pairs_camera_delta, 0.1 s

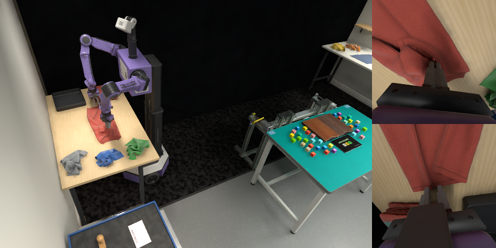R -798 -191 2213, -1 73 68, -89 31 -33, 20. L -620 20 1988, -8 75 65, 92 31 -24, 4. Base. Camera 2219, 8 -75 -65

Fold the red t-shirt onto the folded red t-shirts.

L: position x=+11 y=+10 z=+17 rotation rx=-0.2 ry=+1.5 rz=+1.3 grip=-3 | base forward=+0 left=+0 turn_left=+0.0
